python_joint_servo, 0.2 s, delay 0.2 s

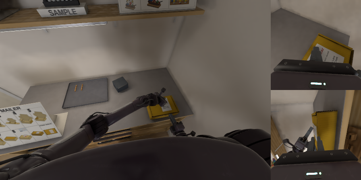R joints -26 56 -61 98 72 8 -41, 315 -309 887, 98 4 -18, -18 -1 -98, 8. L joints 37 -11 -74 56 -17 -26 -142, 464 -305 891, 34 -68 -66, -90 -44 0, 0. Torso joints 849. Base. Head -9 54. Camera 124 -13 1550, 57 -9 -81, -15 -99 0
right.servo_j([-0.448, 0.982, -1.072, 1.704, 1.257, 0.143, -0.714])
right.gripper.move(0.008)
left.servo_j([0.649, -0.184, -1.288, 0.982, -0.305, -0.445, -2.487])
left.gripper.move(0.000)
torso.move(0.849)
base.move(0.000, 0.000, 0.000)
head.move(-0.150, 0.950)

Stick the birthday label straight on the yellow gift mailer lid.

right.servo_j([-0.449, 0.979, -1.072, 1.700, 1.260, 0.146, -0.713])
right.gripper.move(0.009)
left.servo_j([0.649, -0.191, -1.289, 0.958, -0.311, -0.445, -2.487])
